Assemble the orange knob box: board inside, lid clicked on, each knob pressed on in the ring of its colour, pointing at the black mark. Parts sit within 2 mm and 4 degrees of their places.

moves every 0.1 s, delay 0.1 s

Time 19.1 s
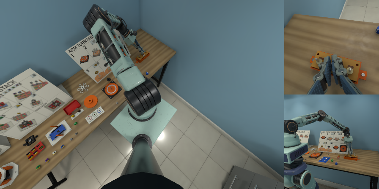C569 R499667418562577485476500403004e455566354

R500509500
R500508500
R500508500
R500508500
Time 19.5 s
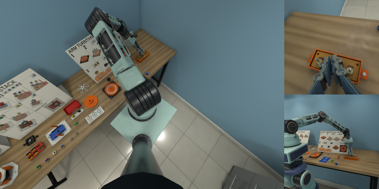C569 R499671418562577485476500403004e456569355

R500507500
R500504500
hold
hold
R500501500500500500514
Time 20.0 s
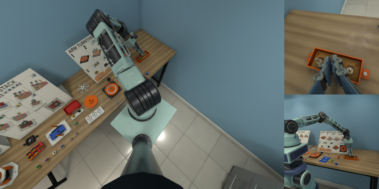C569 R499673418561577485476500403004e456571356

R500501500500500500510
R500501500
hold
R499496500
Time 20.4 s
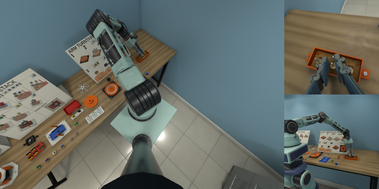C569 R499673418561577485476500403016e456571355

R499490500
R497484501
R495481501
R493482502
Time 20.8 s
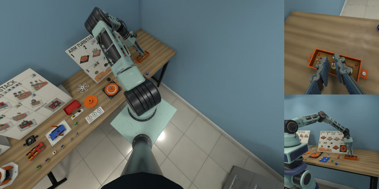C569 R498669418561578485476500403016e456568355

R494487501
R496492501
R499497500
hold
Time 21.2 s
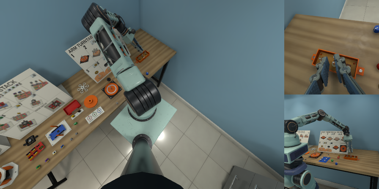C569 R496663419561578485476500403016e455565354

R500500500
hold
R498499496500499500540
R494498489500496499540e486490488
R487495479500493498540e476484479
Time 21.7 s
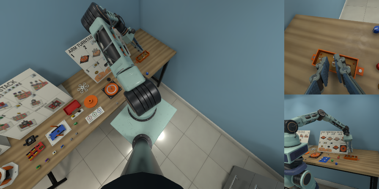C569 R495663418561577485477500403018e454564353

R482493470499490497540
R479492464499488497540
R477491460500487497500
R476491458500486497500
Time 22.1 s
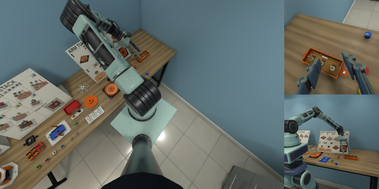C569 R489660406566575494491500400056e443554341

R476491459499486496500
R476491460499487496500
R475492459500487496500e480484450
R477492461500487497500e483487451
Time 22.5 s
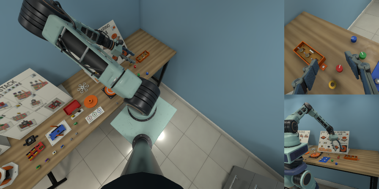C569 R478657388569572509513500401076e432543320

R479493465500489497500
R484495472500491497500
R489496481500494498500
R493498489500497499500
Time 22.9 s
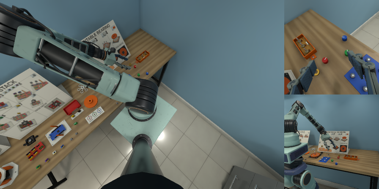C569 R469654372569568523531500405081e426538301

R497499496
R500500499499500500500
hold
hold
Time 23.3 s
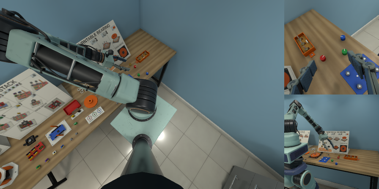C569 R468653369569568525534500406081e426537297

hold
B500503500
B499507500
R499500500 B499512500
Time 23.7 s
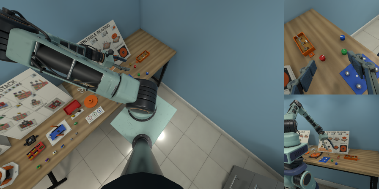C569 R468653369569568524534500406081e426537297

B499516500
B498519500
B498522500
B498526500
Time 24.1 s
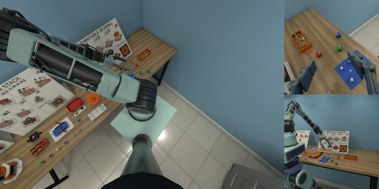C569 R468653369569568524533500406081e427537298

B498529500
B497531500
B497533500
B497535500
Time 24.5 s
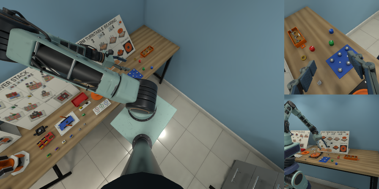C569 R468653369569568524534500406081e427537299

B497536500
B497537500
B497538500
B497538500
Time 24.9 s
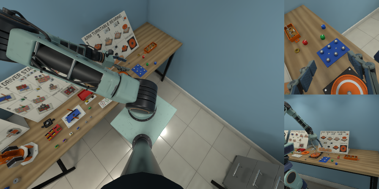C569 R468653369569568524534500406081e427537299

B497538500
B497537500
B497535500
B497534500
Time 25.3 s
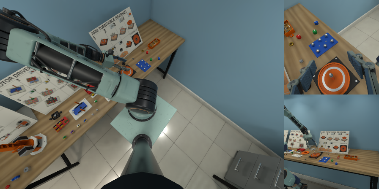C569 R468653369569568524534500406081e427537299

B498533500
B498530500
B498527500
B498525500
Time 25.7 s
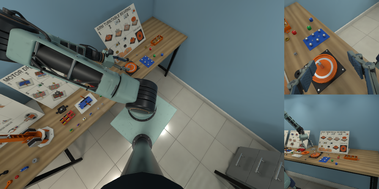C569 R468653369569568524534500406081e427537299

B498522500
B498518500
B499514500
B499510500
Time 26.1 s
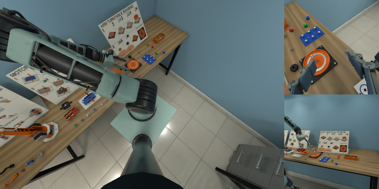C569 R468653369569568525534500406081e427537298

B499506500
hold
hold
hold
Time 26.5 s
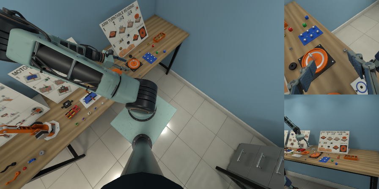C569 R468653369569568525534500406081e426537297

R495503492500497499500
R489508483501494499500
R483512473501491498500
R479515466501488497500
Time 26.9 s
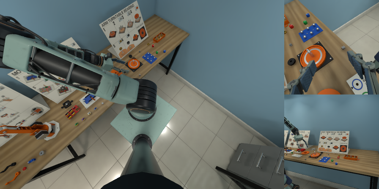C569 R465655364568567529539500408081e425538293

R476517461502486497500
R475518459502486497500
R476517462501487497500
R479515467501489498500e498514458
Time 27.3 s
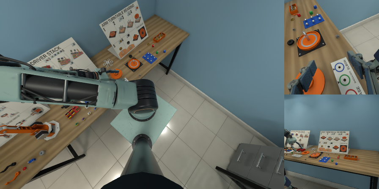C569 R454663347564563545557500418081e421543274

R484511476501492499500e500512468
R490507484501494499500e501507481
R495504493e500503493
Re500500499
